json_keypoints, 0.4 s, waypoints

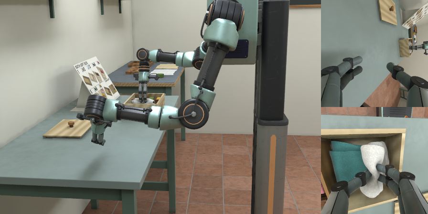R 471 -474 95, 0 23 -97, 1 97 23, 7, tips 0 -13 144, 12 11 146, -12 11 145. L 521 141 111, 15 -79 -60, -21 -61 76, 50, tips 0 34 146, 12 -33 147, -12 -33 147. Base. Camera 110 1551 563, 13 -96 -24, -99 -13 -2
{"right": {"points": [470.5, -501.0, 212.2, 470.8, -486.7, 92.3, 471.1, -460.7, 98.4], "thumb": [0.0, -13.0, 144.1], "index": [11.5, 10.7, 145.7], "middle": [-11.5, 11.1, 145.4]}, "left": {"points": [503.9, 235.5, 182.9, 514.0, 119.3, 138.1, 528.9, 162.3, 84.8], "thumb": [0.0, 34.2, 145.6], "index": [11.5, -32.9, 146.8], "middle": [-11.5, -33.1, 146.8]}, "base": [0.0, 0.0, 0.000]}

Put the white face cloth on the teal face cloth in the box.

{"right": {"points": [470.1, -512.7, 205.9, 470.2, -494.1, 86.8, 470.4, -473.6, 91.9], "thumb": [0.0, 4.7, 135.2], "index": [11.5, -3.7, 139.1], "middle": [-11.5, -1.5, 140.3]}, "left": {"points": [504.2, 236.2, 182.3, 514.4, 120.3, 137.1, 529.0, 162.6, 84.6], "thumb": [0.0, 35.6, 145.5], "index": [11.5, -32.5, 146.7], "middle": [-11.5, -32.7, 146.7]}, "base": [-0.1, 0.2, 0.000]}
